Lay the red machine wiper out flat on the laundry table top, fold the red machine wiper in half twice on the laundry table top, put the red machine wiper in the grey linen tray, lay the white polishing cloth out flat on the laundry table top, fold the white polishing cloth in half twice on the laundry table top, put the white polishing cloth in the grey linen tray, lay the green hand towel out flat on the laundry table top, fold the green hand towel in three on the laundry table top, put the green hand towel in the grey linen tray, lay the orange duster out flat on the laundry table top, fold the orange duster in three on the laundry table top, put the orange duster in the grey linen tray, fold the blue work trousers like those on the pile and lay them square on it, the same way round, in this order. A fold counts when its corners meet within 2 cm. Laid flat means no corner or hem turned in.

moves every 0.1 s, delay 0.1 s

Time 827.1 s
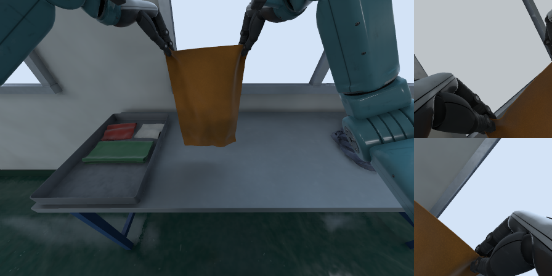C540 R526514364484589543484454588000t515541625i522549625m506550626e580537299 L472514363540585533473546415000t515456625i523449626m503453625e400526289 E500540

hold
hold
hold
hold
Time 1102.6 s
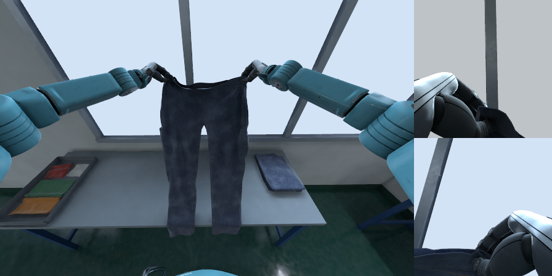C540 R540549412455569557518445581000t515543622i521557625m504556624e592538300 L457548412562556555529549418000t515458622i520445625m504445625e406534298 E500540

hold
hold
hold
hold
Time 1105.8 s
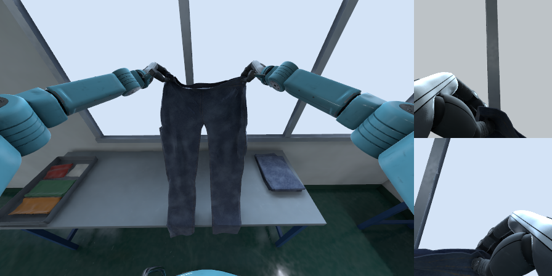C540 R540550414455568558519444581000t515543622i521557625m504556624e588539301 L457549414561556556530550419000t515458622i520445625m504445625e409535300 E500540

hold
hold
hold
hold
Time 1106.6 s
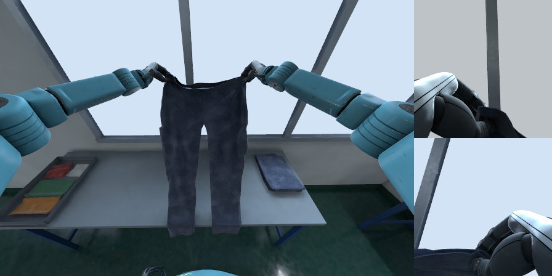C540 R540549414455568558519444581000t515543622i521557625m504556624e588539301 L457549414561556557530550419000t515458622i520445625m504445625e409535300 E500540

B538500501
B545500501
B543500501
B532500501
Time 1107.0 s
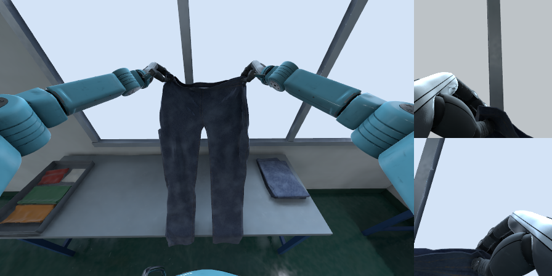C540 R540550414455569558519445581000t515543622i521557625m504556624e589539299 L457550414561556556530549418000t515458622i520445625m504445625e409535298 E500540

B515500500
hold
hold
hold
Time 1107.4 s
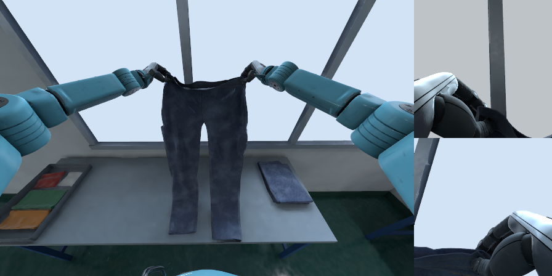C540 R540549414455568558519444581000t515543622i521557625m504556624e588539303 L457548414561555557530550419000t515458622i520445625m504445625e409535301 E500540

hold
hold
hold
hold
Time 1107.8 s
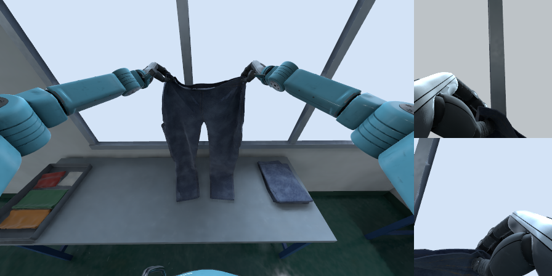C540 R540550414455568558519444581000t515543622i521557625m504556624e589539300 L457549414561556556530550418000t515458622i520445625m504445625e409535298 E500540

hold
hold
hold
R500501502
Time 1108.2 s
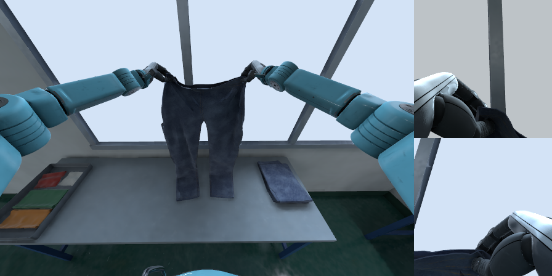C540 R540549414455568558519444581000t515543622i521557625m504556624e588539301 L457549414561556557530550419000t515458622i520445625m504445625e409535300 E500540

hold
hold
hold
L500498499
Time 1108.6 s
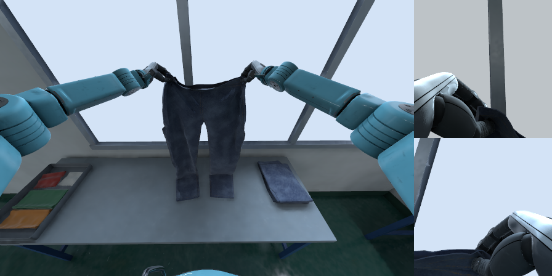C540 R540550414455568558519444581000t515543622i521557625m504556624e588539301 L457549414561556557530550419000t515458622i520445625m504445625e409535300 E500540

hold
hold
hold
hold
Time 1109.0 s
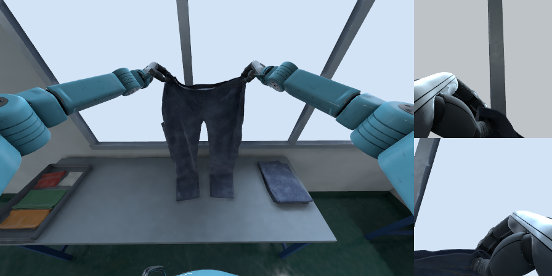C540 R540550414455568558519444581000t515543622i521557625m504556624e588539301 L457549414561556556530550419000t515458622i520445625m504445625e409535299 E500540

hold
hold
hold
hold
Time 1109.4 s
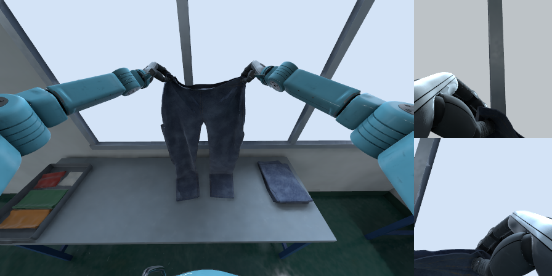C540 R540550414455568558519444581000t515543622i521557625m504556624e588539301 L457548414561556556530550419000t515458622i520445625m504445625e409535300 E500540

hold
hold
hold
hold
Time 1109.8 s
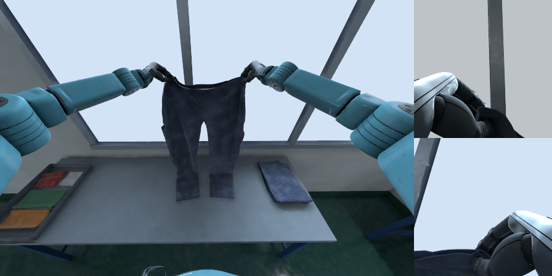C540 R540550414455568558519444581000t515543622i521557625m504556624e588539301 L457548414561556556530550419000t515458622i520445625m504445625e409535300 E500540

hold
hold
hold
hold
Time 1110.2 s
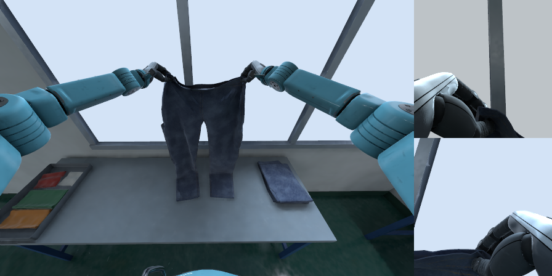C540 R540550414455568558519444581000t515543622i521557625m504556624e588539301 L457548414561556556530550419000t515458622i520445625m504445625e409535300 E500540

hold
hold
hold
hold
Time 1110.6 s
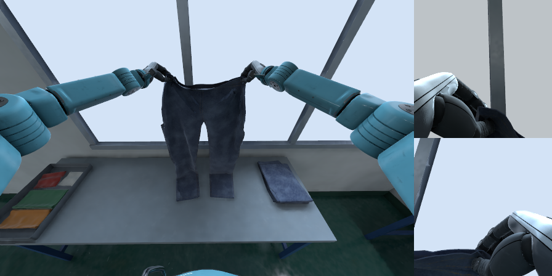C540 R540550414455568558519444581000t515543622i521557625m504556624e588539301 L457548414561556556530550419000t515458622i520445625m504445625e409535300 E500540

hold
hold
hold
hold
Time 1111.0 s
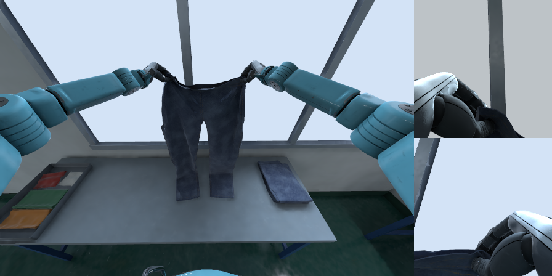C540 R540550414455568558519444581000t515543622i521557625m504556624e588539301 L457548414561556556530550419000t515458622i520445625m504445625e409535300 E500540

hold
hold
hold
hold
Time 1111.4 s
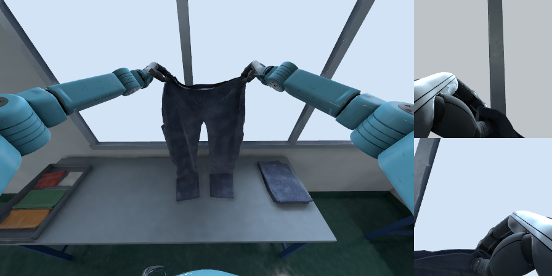C540 R540550414455568558519444581000t515543622i521557625m504556624e588539301 L457548414561556556530550419000t515458622i520445625m504445625e409535300 E500540

hold
hold
hold
hold
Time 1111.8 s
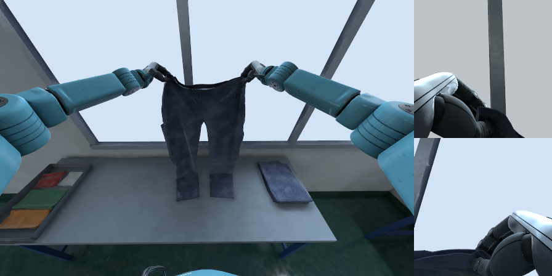C540 R540550414455568558519444581000t515543622i521557625m504556624e588539301 L457548414561556556530550419000t515458622i520445625m504445625e409535300 E500540

hold
hold
hold
hold
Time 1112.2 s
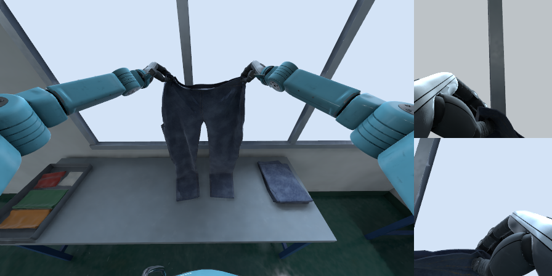C540 R540550414455568558519444581000t515543622i521557625m504556624e588539301 L457548414561556556530550419000t515458622i520445625m504445625e409535300 E500540

hold
hold
hold
hold
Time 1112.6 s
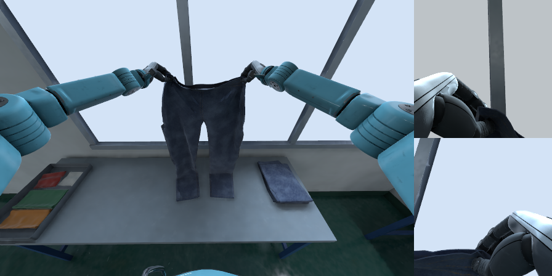C540 R540550414455568558519444581000t515543622i521557625m504556624e588539301 L457548414561556556530550419000t515458622i520445625m504445625e409535300 E500540

hold
hold
hold
hold
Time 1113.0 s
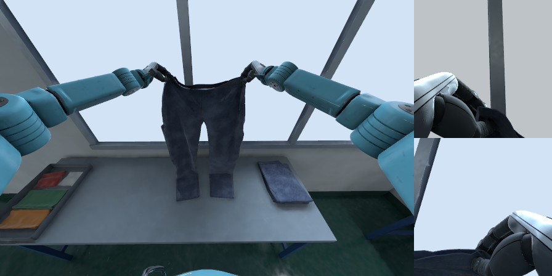C540 R540550414455568558519444581000t515543622i521557625m504556624e588539301 L457548414561556556530550419000t515458622i520445625m504445625e409535300 E500540

hold
hold
hold
hold
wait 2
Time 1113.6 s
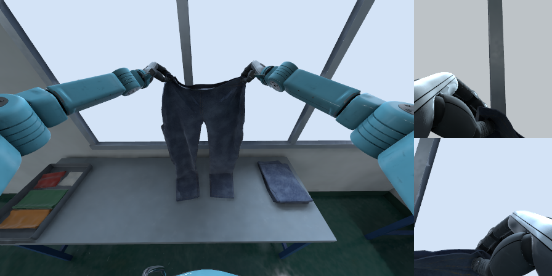C540 R540550414455568558519444581000t515543622i521557625m504556624e588539301 L457548414561556556530550419000t515458622i520445625m504445625e409535300 E500540

hold
hold
hold
hold
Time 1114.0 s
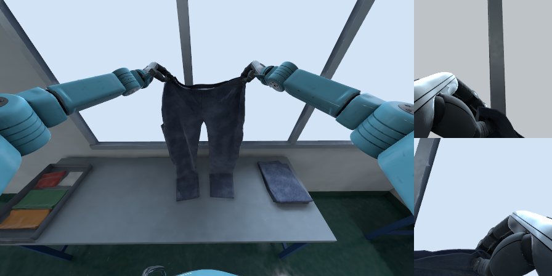C540 R540550414455568558519444581000t515543622i521557625m504556624e588539301 L457548414561556556530550419000t515458622i520445625m504445625e409535300 E500540

hold
hold
R500496498 L499497498
R501482491500499500500 L499483490500501500500
R503465483 L499467482500502499500
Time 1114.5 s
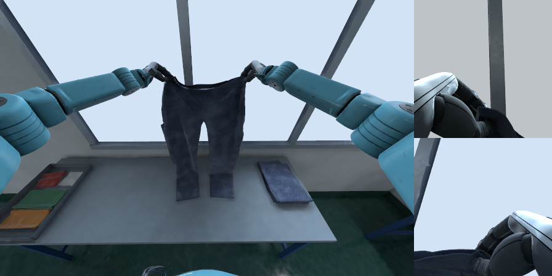C540 R540549413455568558519444581000t515543622i521557625m504556624e588539301 L457548413561556556530550419000t515458622i520445625m504445625e409534299 E500540

R503456478499498500500 L499457478499502499500
R501456476 L499457477499503499500
R500457478499498501500e511476490 L499457480499503499500e493461485
R501457480499498501500 L500458482499502499500e497461484
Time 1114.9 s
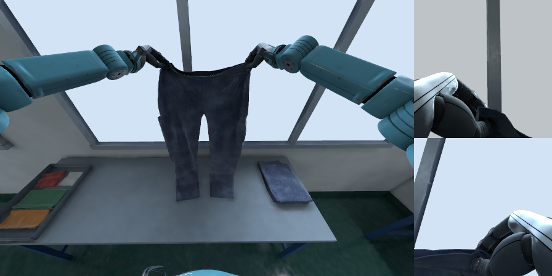C540 R541532405454569556518445582000t515543622i521557625m504556624e594531298 L457531405564555554528549417000t515458622i520445625m504445625e403523295 E500540

R502457480499498500500 L501457482499502499500e497467484
R502456479499498500500 L501457480499503500500e494478486
R501455479499498501500 L500457479499503500500e493485488
R499456479499498501500 L499458479500502499500e493488488
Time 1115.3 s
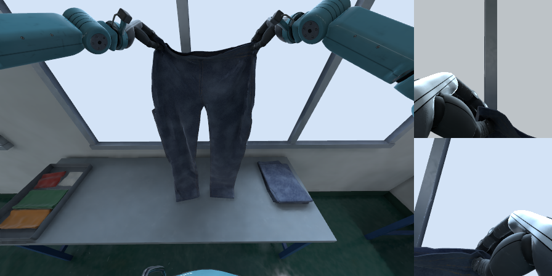C540 R541514397452569554516446583000t515543622i521557625m504556624e598522294 L457514397566555551525547416000t515458622i520445625m504445625e401510288 E500540

R499464477 L499465477500502499500e492489486
R499472475500499500500 L500472474
R500477473500499500500 L500475473500501500500
R501477473500499500500 L500475472500501500500
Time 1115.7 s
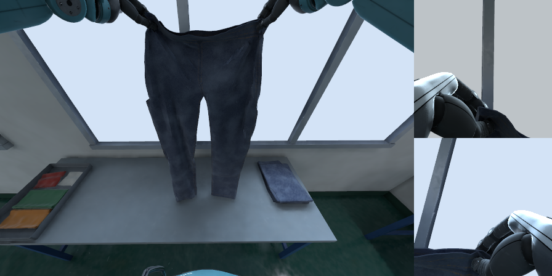C540 R541500387451569552514447584000t515543622i521557625m504556624e600515290 L458499388568554549524547415000t515458622i520445625m504445625e398505282 E500540

R501476473500499500500 L499476473
R501476473500499500500 L498477474500501500500
R499477473500499500500 L499477474
R499477473500499500500 L500477474500501500500
